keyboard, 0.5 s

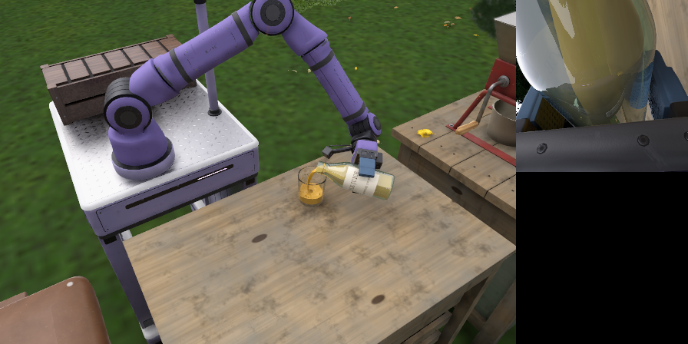R 249 698 751, -19 23 -96, -4 97 24, 70. Camera 809, -3 66 75, 100 4 0

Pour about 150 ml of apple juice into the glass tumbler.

> a1 r3 l1 x10
